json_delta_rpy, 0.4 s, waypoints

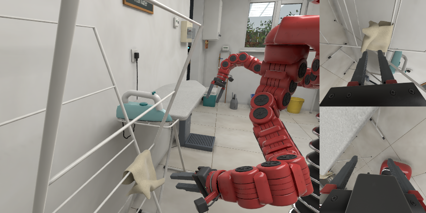R 637 64 883, -5 43 -90, -3 -90 -43, 80. L 46 664 824, 86 27 -43, 31 40 86, 26. Camera -427 949 1228, 87 -41 -29, -42 -91 1

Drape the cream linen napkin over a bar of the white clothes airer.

{"right": {"position": {"x": 0.0, "y": 0.4, "z": -0.1}, "rotation": {"roll": -0.3, "pitch": 0.1, "yaw": 0.1}}, "left": {"position": {"x": -1.2, "y": -0.3, "z": 1.1}, "rotation": {"roll": 0.5, "pitch": -0.1, "yaw": 0.0}}}
